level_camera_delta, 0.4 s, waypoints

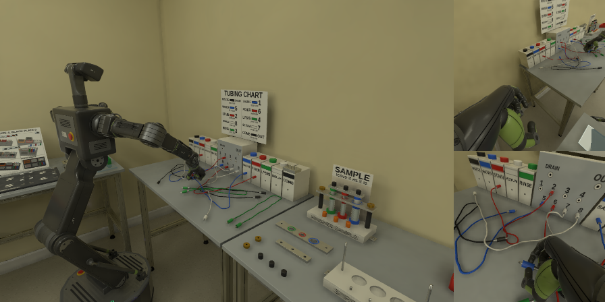R -205 562 1321, -41 89 21, 68 14 72, 2, tips 17 34 106, 18 57 108, 6 45 62, -10 43 56, -22 42 51. L -808 376 1826, 14 90 -41, -95 0 -32, 17, tips 17 -25 106, 17 -70 108, 6 -43 74, -10 -41 66, -21 -39 60. Base. Camera 1445, 0 28 96, 100 1 0

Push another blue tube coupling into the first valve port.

R510440530500535500498t502513494i503488493m500500500r500500500l501499501 L500500500500499500501t500500500m500500500r500500500l500500500 B500499500
